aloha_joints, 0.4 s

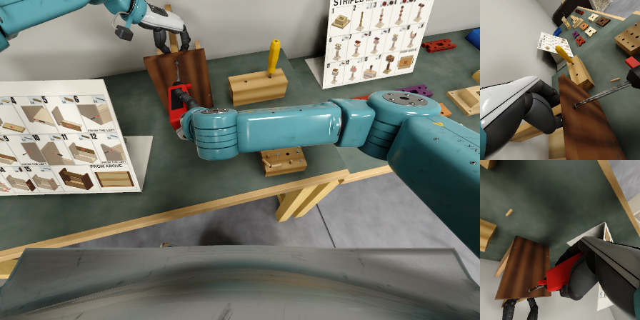R joints 70 6 -91 106 15 -69 -73, 475 125 991, 96 28 -7, -20 47 -86, 29, tips -12 24 119, 18 64 124, 6 73 125. L joints 95 29 -99 57 115 -48 -41, 648 173 990, 8 3 -100, -53 85 -2, 10, tips 4 -33 122, 22 -54 124, 3 -61 125. Torso joints 328. Base. Head 0 62. Camera 120 -2 1365, 47 0 -88, 0 -100 0
[1.666, 0.515, -1.727, 0.990, 2.008, -0.842, -0.723, 0.10, 0.004, -0.033, 0.122, 0.022, -0.054, 0.124, 0.003, -0.061, 0.125, 1.227, 0.107, -1.581, 1.858, 0.253, -1.210, -1.268, 0.31, -0.012, 0.024, 0.119, 0.018, 0.064, 0.124, 0.006, 0.073, 0.125, 0.328, 0.000, 0.000, 0.000, 0.000, 1.084]

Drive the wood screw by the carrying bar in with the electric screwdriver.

[1.662, 0.516, -1.730, 0.986, 2.006, -0.843, -0.726, 0.00, 0.017, -0.075, 0.099, 0.019, -0.035, 0.114, 0.005, -0.038, 0.112, 1.320, 0.003, -1.610, 1.734, 0.347, -1.319, -1.391, 0.17, 0.017, 0.068, 0.103, 0.020, 0.040, 0.113, 0.005, 0.056, 0.119, 0.328, 0.000, 0.000, 0.000, 0.001, 1.083]
